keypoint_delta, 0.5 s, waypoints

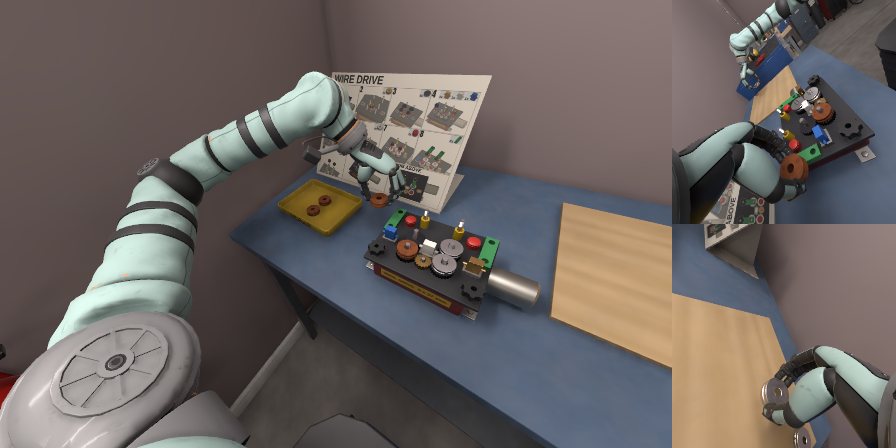R 579 323 177, 1 100 0, 3 0 100, 29, tips 12 18 104, 20 59 105, 5 60 105. L 49 291 359, 0 100 0, -95 0 30, 29, tips 13 -17 105, 21 -59 105, 5 -59 105. Base. Camera 414, -10 70 71, 99 14 0

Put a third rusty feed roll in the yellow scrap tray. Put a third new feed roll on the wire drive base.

R384465528505501515489501485t501520495i499488497m500490497 L431532584511500485485501513t502480495i498511497m500509497 B500500500
